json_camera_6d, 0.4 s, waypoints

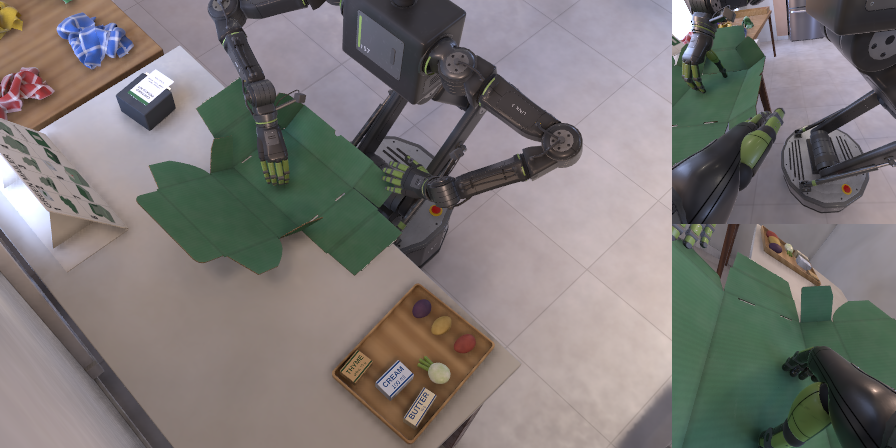R -157 -161 2065, -1 51 86, 28 83 -49, 84, tips 15 -4 124, 21 96 126, 4 94 124, -13 97 121, -28 97 106. L 238 -113 2026, 28 11 96, 87 40 -29, 30, tips 56 -104 74, 27 -144 96, 4 -154 101, -18 -145 97, -40 -121 87. Base. Camera 2506, 1 -50 -87
{"right": {"position": [-0.157, -0.161, 2.065], "rotation": [0.961, -0.230, 0.152, 0.275, 0.827, -0.490], "gripper": 0.084, "thumb": [0.015, -0.004, 0.124], "index": [0.021, 0.096, 0.126], "middle": [0.004, 0.094, 0.124], "ring": [-0.013, 0.097, 0.121], "little": [-0.028, 0.097, 0.106]}, "left": {"position": [0.238, -0.113, 2.026], "rotation": [0.418, -0.908, -0.021, 0.866, 0.405, -0.294], "gripper": 0.030, "thumb": [0.056, -0.104, 0.074], "index": [0.027, -0.144, 0.096], "middle": [0.004, -0.154, 0.101], "ring": [-0.018, -0.145, 0.097], "little": [-0.040, -0.121, 0.087]}, "base": [0.000, 0.000, 0.000]}

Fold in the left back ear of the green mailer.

{"right": {"position": [-0.157, -0.156, 2.080], "rotation": [0.961, -0.235, 0.146, 0.276, 0.821, -0.500], "gripper": 0.081, "thumb": [0.016, -0.001, 0.125], "index": [0.021, 0.095, 0.126], "middle": [0.004, 0.095, 0.125], "ring": [-0.013, 0.096, 0.121], "little": [-0.028, 0.098, 0.106]}, "left": {"position": [0.222, -0.122, 2.035], "rotation": [0.427, -0.904, -0.009, 0.866, 0.412, -0.284], "gripper": 0.029, "thumb": [0.057, -0.104, 0.074], "index": [0.027, -0.144, 0.096], "middle": [0.004, -0.154, 0.101], "ring": [-0.017, -0.144, 0.099], "little": [-0.040, -0.123, 0.084]}, "base": [0.000, 0.000, 0.000]}
